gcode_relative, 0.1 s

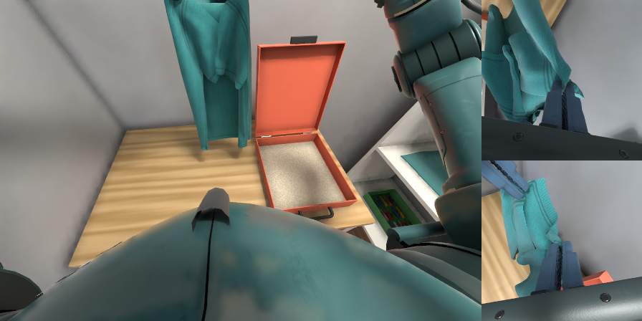R 546 -54 491, 54 49 -69, 84 -39 39, 5. L 545 53 490, 50 -26 -83, 85 35 40, 3. Base. Camera 103 -10 534, 60 -8 -80, -13 -99 0

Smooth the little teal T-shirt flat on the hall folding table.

T1 G91 G1 X-0.6 Y-0.5 Z1.1 A0.1 B-0.2 C0.1 S6.4
T2 G91 G1 X-0.6 Y-0.4 Z0.9 A-0.1 B-0.1 C-0.2 S0.0
